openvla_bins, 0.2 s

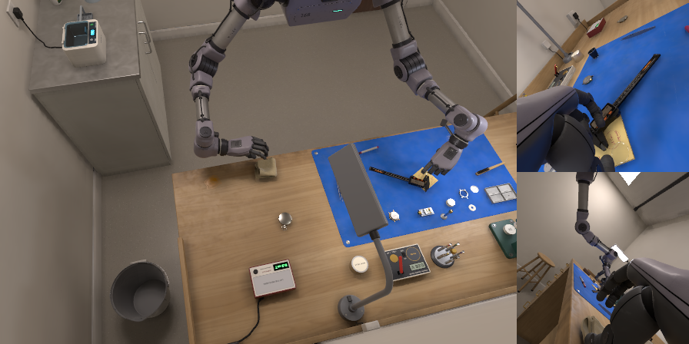R 4 -76 1328, 66 40 63, 75 -43 -50, 44, tips 15 17 124, 23 76 125, 5 76 125, -13 76 122, -34 77 110. L 666 -12 1322, -4 49 87, 67 -64 39, 23, tips 15 -20 108, 23 -72 109, 5 -44 74, -11 -40 66, -27 -38 59. Base. Camera 1178, 2 -48 -88

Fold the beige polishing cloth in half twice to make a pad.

119 130 123 128 128 128 117 128 128 128 128 128 128 128 128 128 128 128 128 128 128 128 128 128 128 128 128 128 60 128 128 128 128 128 128 128 128 128 128 128 128 128 128 128 128 128 128
